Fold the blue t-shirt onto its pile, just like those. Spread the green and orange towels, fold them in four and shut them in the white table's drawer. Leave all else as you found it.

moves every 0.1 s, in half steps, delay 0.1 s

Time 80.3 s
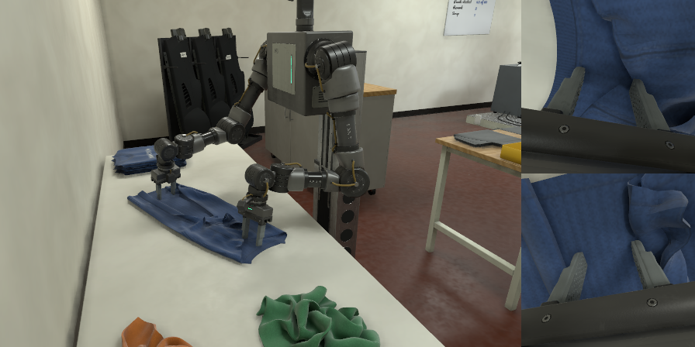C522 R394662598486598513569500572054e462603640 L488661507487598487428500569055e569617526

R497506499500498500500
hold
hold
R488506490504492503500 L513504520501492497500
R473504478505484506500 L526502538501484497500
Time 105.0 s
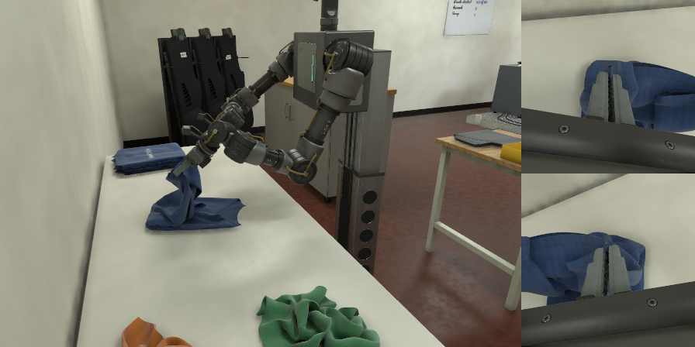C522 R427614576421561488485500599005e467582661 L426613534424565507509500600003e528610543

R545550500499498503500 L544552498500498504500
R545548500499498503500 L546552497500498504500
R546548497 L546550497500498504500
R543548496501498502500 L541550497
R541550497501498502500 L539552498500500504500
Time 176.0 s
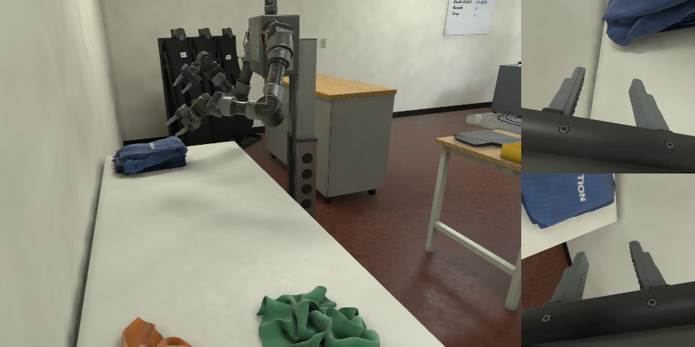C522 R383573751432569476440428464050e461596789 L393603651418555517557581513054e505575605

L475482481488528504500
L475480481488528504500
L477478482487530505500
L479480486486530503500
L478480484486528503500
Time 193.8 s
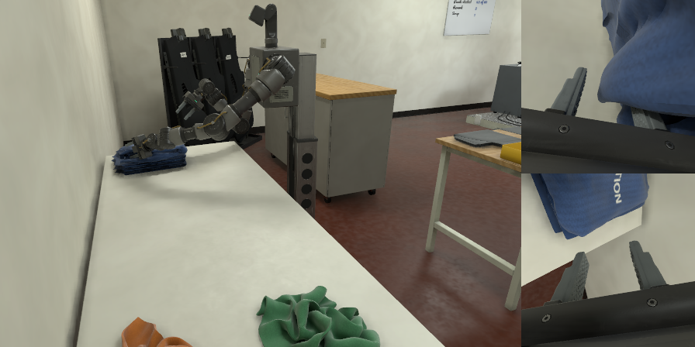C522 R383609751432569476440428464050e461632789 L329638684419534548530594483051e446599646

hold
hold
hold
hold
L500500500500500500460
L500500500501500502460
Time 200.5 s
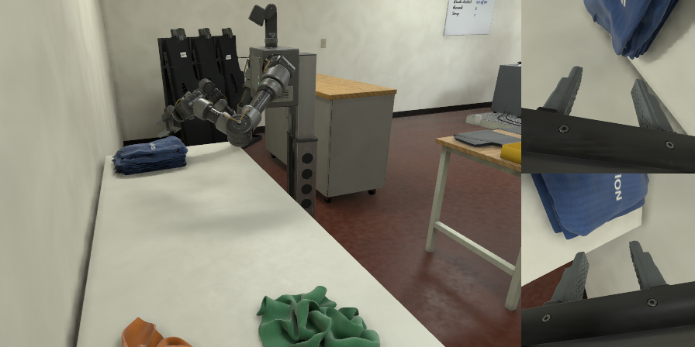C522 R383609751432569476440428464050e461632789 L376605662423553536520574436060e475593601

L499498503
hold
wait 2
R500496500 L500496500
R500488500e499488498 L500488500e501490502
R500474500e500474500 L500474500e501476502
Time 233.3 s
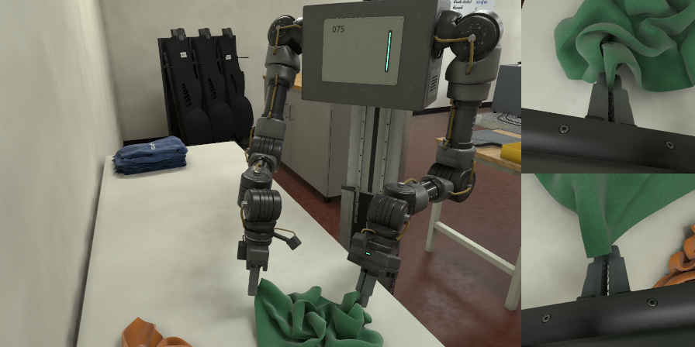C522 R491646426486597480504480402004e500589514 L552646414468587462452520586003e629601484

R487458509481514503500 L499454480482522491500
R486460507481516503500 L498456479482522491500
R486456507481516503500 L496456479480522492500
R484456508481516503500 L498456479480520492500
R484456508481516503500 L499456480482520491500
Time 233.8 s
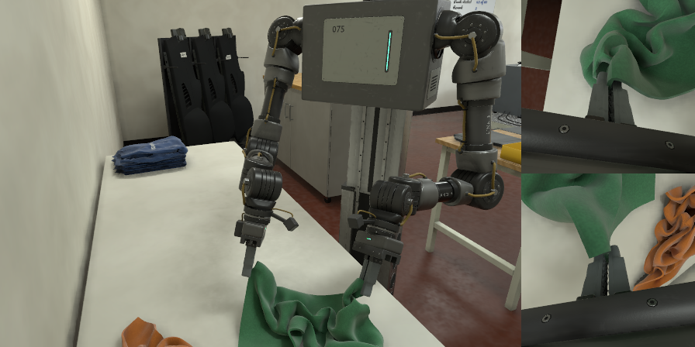C522 R487635429479592467491464407004e496592524 L551634409467582454471538588003e637599467

R488456506481514503500 L499456480481522489500
R488456506481514503500 L499456480481522489500
R486456507481516503500 L498456479480522492500
R487456509481516503500 L497454481482522491500
R488454511481516503500 L496454484482520491500
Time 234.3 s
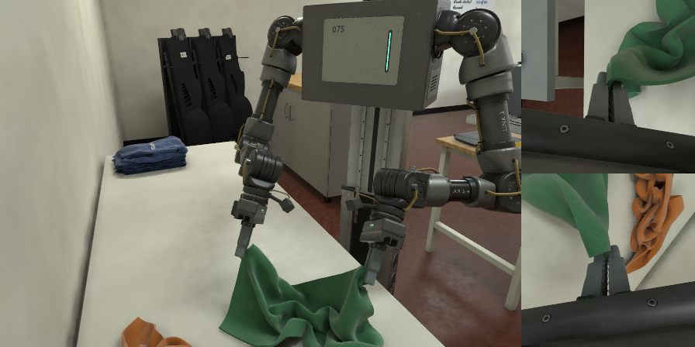C522 R484623431471585455480449417004e488592531 L551623403464577447491554584003e643593448

R488454511481514503500 L497456481482520491500
R485454510482514505500 L497458481482520491500
R485452510484510504500 L490452485481518494500
R483448506484508504500 L485446488482512496500e469420377
R486448503486506503500 L483446489485510497500e451390361
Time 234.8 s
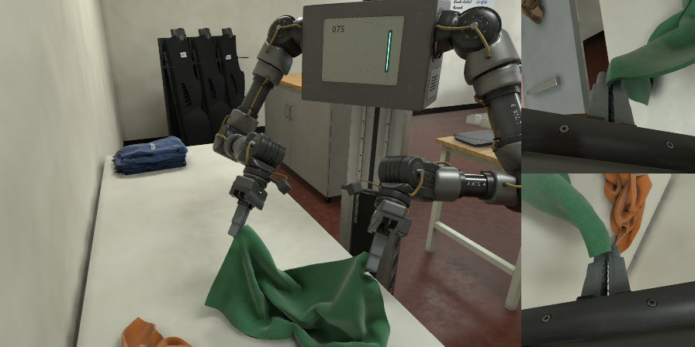C522 R480611434462575446472435429004e472585534 L550611399459570441510568573003e644583430

R481446503486504503500 L485444483487508496500e450372371
R484444504484504504500 L485440483487508496500e454374396
R485440505482506505500 L483436489486508494500
R481436507484506504500 L483436489484510495500
R483434506484504504500e452448493 L480436488484510495500
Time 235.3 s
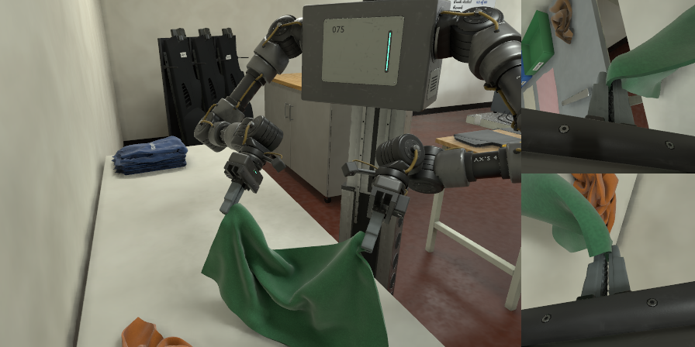C522 R476596434457566438471425441004e458575533 L546596394457562435518577562003e632553400

R484432504482504505500e444436488 L481438489485510497500
R484432504482504505500e446430487 L482436487483510497500
R485438505484506504500e456436489 L481438485483510497500
R485436505484506504500e460434487 L479436486482510496500
R487450505487504502500 L484450490487508497500
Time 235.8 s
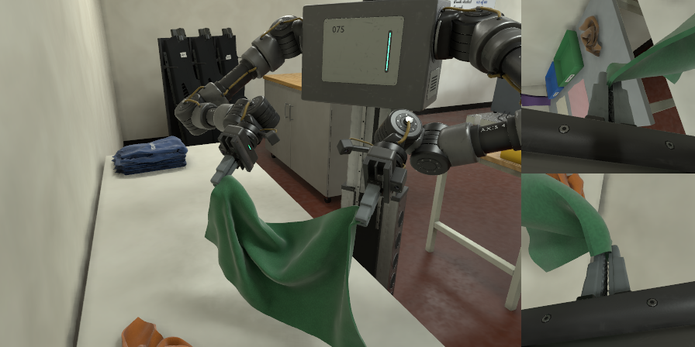C522 R472579436452554431472416454004e445559530 L541579391453554430526584547003e628536393

R495476503494502501500 L493474495493504499500
R498492501
hold
hold
hold
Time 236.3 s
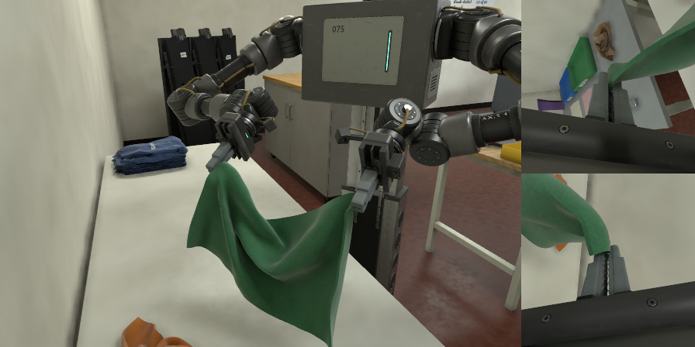C522 R470573437450550429472413459004e442554530 L539573389451550429528587541003e627532391

hold
hold
hold
hold
hold
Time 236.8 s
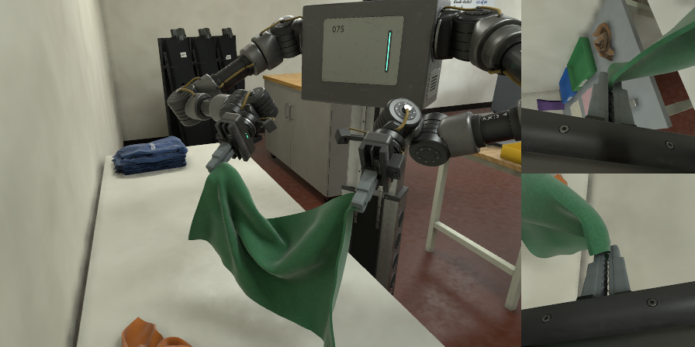C522 R470573437450550429472413459004e442553530 L539573389451550429528587542003e627532391

hold
hold
hold
hold
hold
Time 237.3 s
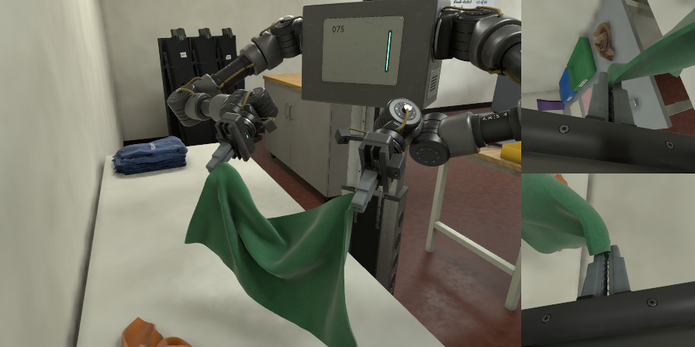C522 R470573437450550429472413459004e442553530 L539573389451550429528587542003e627532391

hold
hold
hold
hold
hold
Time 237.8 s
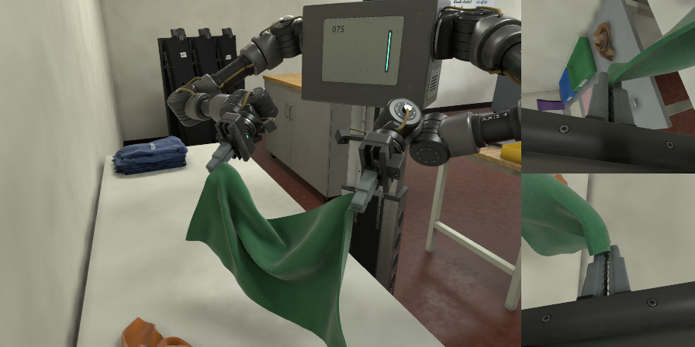C522 R470573436450550429472413459004e442553530 L539573389451550429528587542003e627532391

hold
hold
hold
B500500498
B497500491
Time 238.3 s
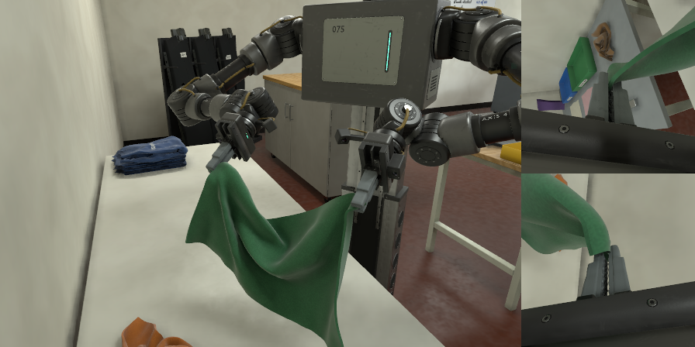C522 R470573436450550429472413459004e442553530 L539573389451550429528587542003e627532391

B493500479
R500498504 L497498504 B489500465
B486501452
R497498508 L497496508 B483501442
B480501435
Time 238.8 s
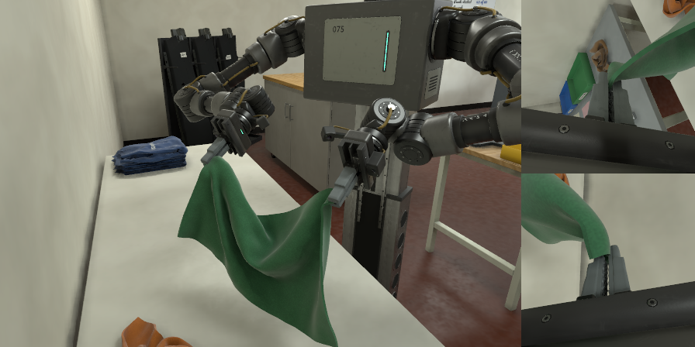C522 R464573451444550434468413462004e445553547 L528573397444550434532586539003e615533391

R499498503 L498498501 B478501429
B477502424
B476502423
B476502426
B478502431
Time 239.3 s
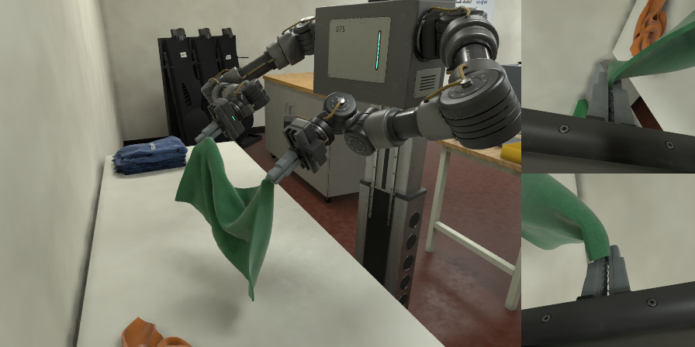C522 R454573495428550451459413472004e461553593 L500573426429550451541587529003e584533397

B481501437
B483501446
B486501456
R500500496 L503500496 B490501467
B494500481
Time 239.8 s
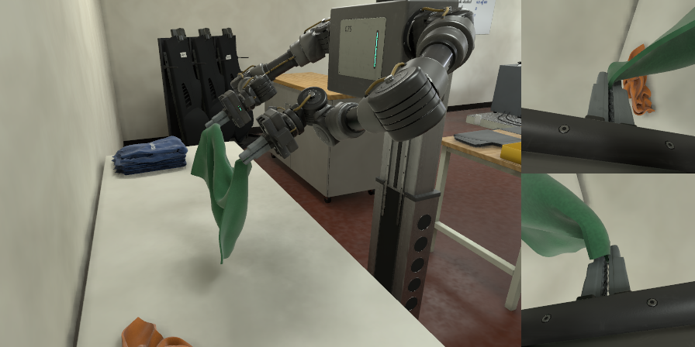C522 R455572533419550469454413482004e483553626 L485573455420550468546587519003e560533408

L501502497
R499502494 L500502496
hold
hold
hold
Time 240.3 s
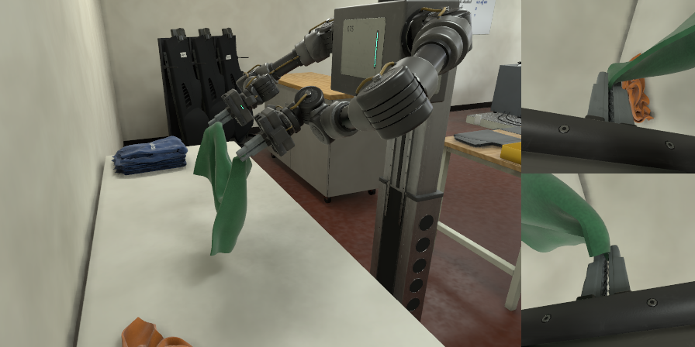C522 R456573538418550471453413483004e487553630 L484573459419550471547587517003e557532409

hold
hold
hold
hold
hold
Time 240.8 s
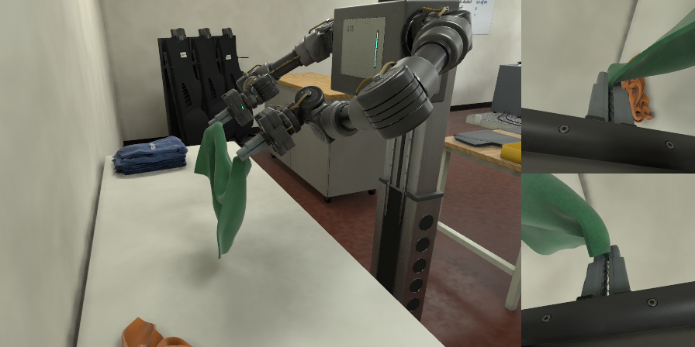C522 R456573538418550471453413483004e487553630 L484573460419550471547587517003e557532409

hold
hold
hold
hold
hold
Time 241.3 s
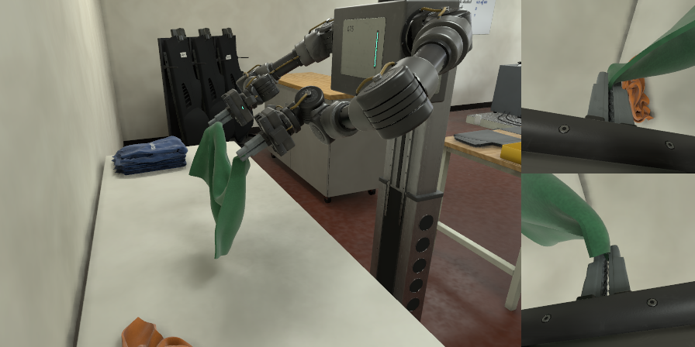C522 R456573538418550471453413483004e487553630 L484573460419550471547587517003e557532409

R493500508 L496500497
R484498517 L492500497
R480498522 L489500497
R478498523 L487498496
R478498523 L487500493
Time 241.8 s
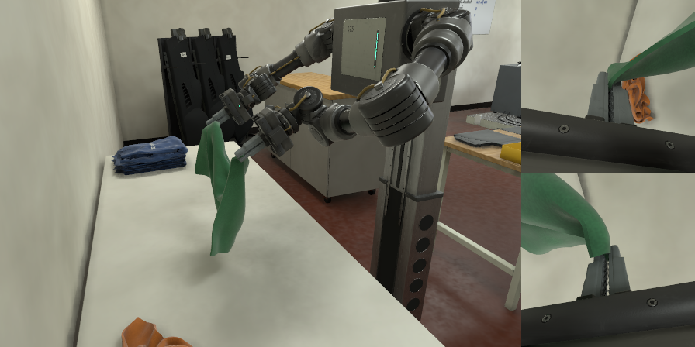C522 R453573540418550471453413483004e490555633 L483573459419550471547586517003e558536410

R480498522 L489500492
R479498520 L489498492
R479498520 L487498493
R480498522 L487498496
R480498522 L487500493
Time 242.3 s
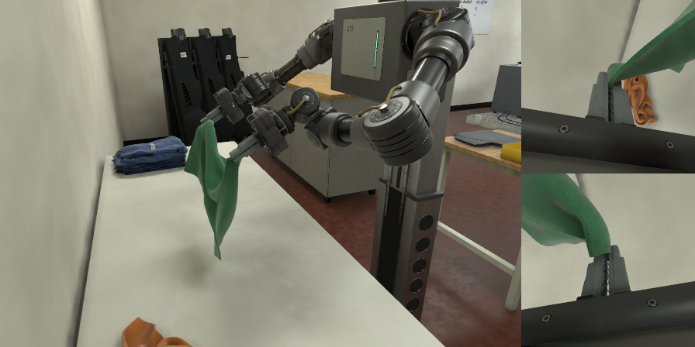C522 R448573546418550471453413483004e497563637 L480573457419550471547586517003e561547413

R485498514
hold
hold
R500500500
hold
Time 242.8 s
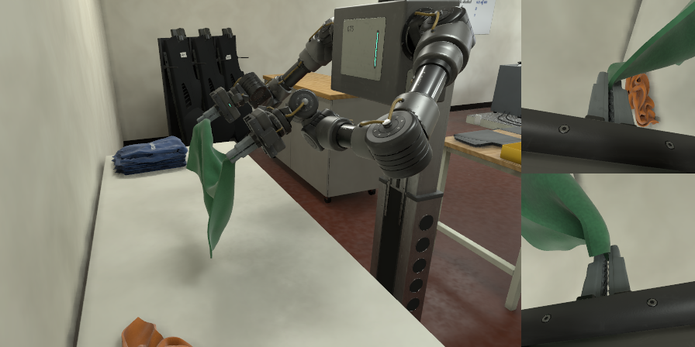C522 R445572549418550471453413483004e503570637 L478573456419550471547587517003e563553416

hold
hold
hold
hold
hold
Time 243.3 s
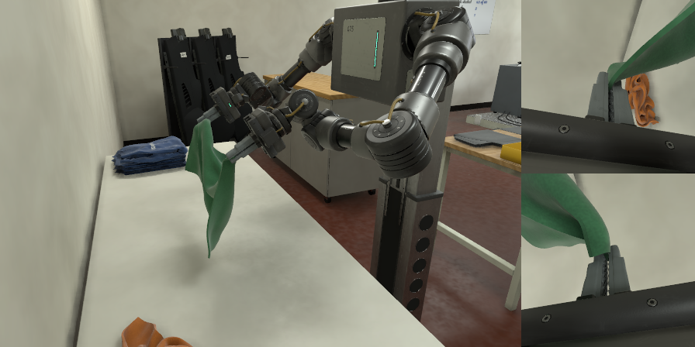C522 R445573549418550471453413483004e503570637 L478573456419550471547587517003e563553416

hold
hold
hold
hold
hold
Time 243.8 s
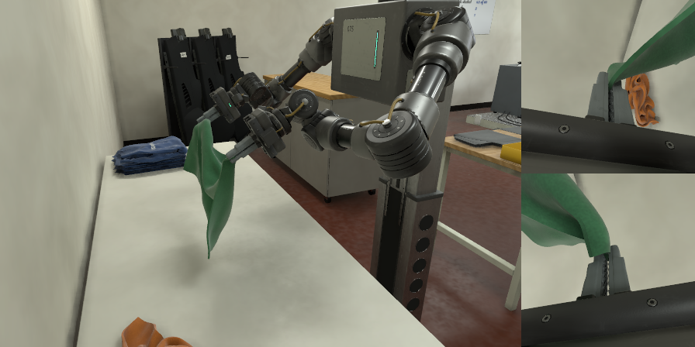C522 R445573549418550471453413483004e503570637 L478573456419550471547587517003e563553416

hold
hold
hold
hold
hold
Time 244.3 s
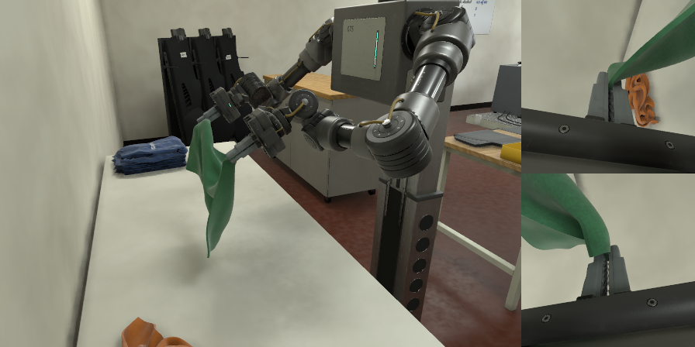C522 R445573549418550471453413483004e503570637 L478573456419550471547587517003e563553416

hold
hold
hold
hold
hold
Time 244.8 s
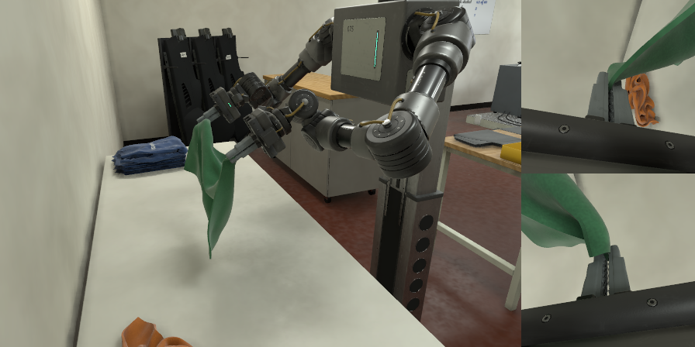C522 R445573549418550471453413483004e503570637 L478573456419550471547587517003e563553416

hold
hold
hold
hold
hold
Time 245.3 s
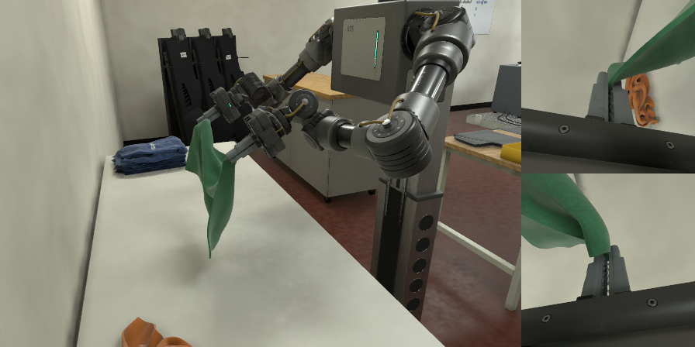C522 R445573549418550471453413483004e503570637 L478573456419550471547587517003e563553416

hold
hold
hold
hold
hold
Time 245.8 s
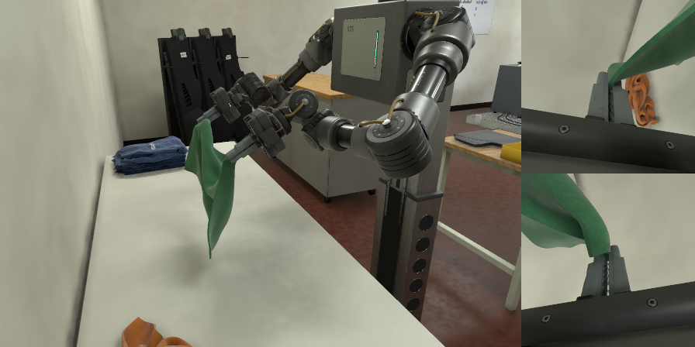C522 R445573549418550471453413483004e503570637 L478573456419550471547587517003e563553416

hold
hold
hold
hold
hold
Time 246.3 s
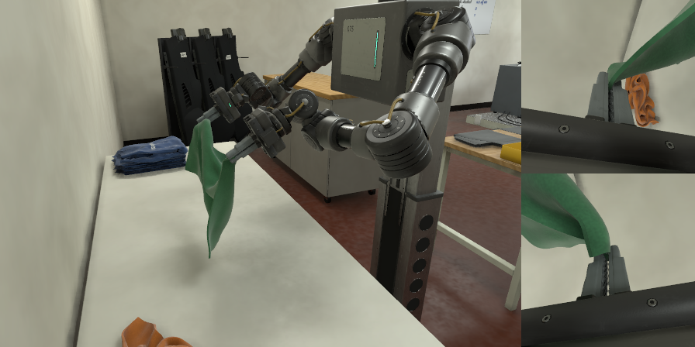C522 R445573549418550471453413483004e503570637 L478573456419550471547587517003e563553416

hold
hold
R484500499 L484498499e503544532
R469500500 L468498498e516602575
R461506502e559572439 L463504494e532634607
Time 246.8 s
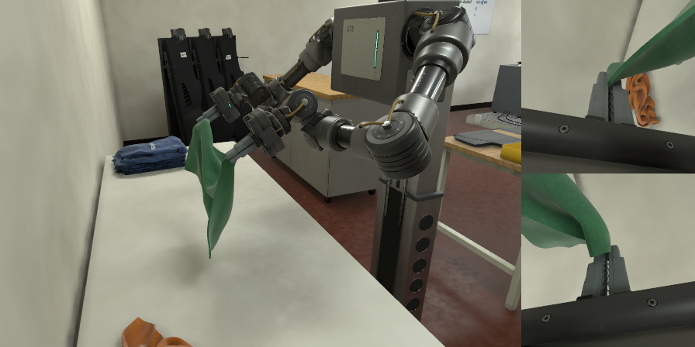C522 R444572549418550471453413483004e505572635 L477572456418550471547587517003e563556418

R455502505e545554439 L463506481e538622618
R454504503e531536446 L463508476e530596615
R450500503e514516457 L461508477e516564602
R450504503e509512457 L457508482e501540585
R450506503e501506463 L456506484e488522569
